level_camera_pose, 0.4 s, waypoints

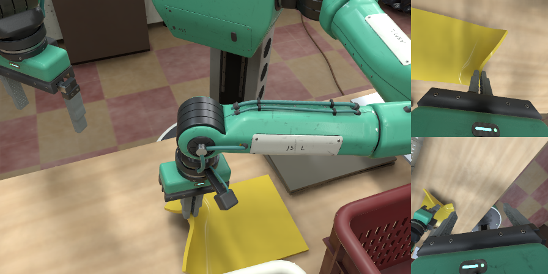R -247 425 455, 0 100 0, -90 0 44, 110. L -26 613 393, -10 99 -4, -94 -11 -32, 5. Camera 697, 0 73 69, 100 0 0
R438606364500600500410500544110 L494653348490599496406489468005

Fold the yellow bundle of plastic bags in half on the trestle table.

L510645354479598493408478468000
